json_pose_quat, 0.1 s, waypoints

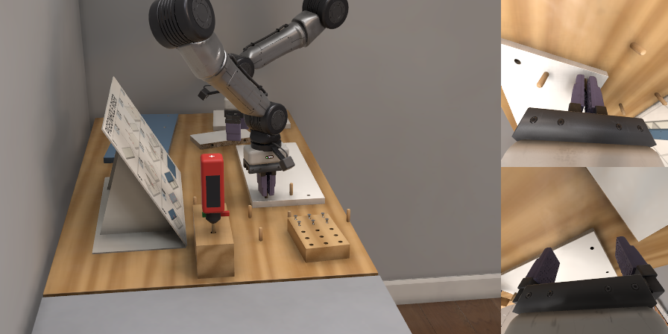R 151 -2 847, 0 0 -100, 48 -88 0, 94. L -130 222 819, 0 0 -100, 56 83 0, 6. Base. Camera -1131 1452 1477, 61 -71 -36, -76 -65 -1
{"right": {"position": [0.151, -0.002, 0.847], "rotation": [0.001, 0.969, 0.246, -0.001], "gripper": 0.094}, "left": {"position": [-0.130, 0.222, 0.819], "rotation": [0.001, -0.296, -0.955, -0.002], "gripper": 0.006}, "base": [0.000, 0.000, 0.000]}

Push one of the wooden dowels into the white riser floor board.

{"right": {"position": [0.152, -0.003, 0.847], "rotation": [0.001, 0.968, 0.250, -0.001]}, "left": {"position": [-0.130, 0.222, 0.820], "rotation": [0.000, -0.292, -0.957, 0.001], "gripper": 0.016}, "base": [0.000, 0.001, 0.000]}
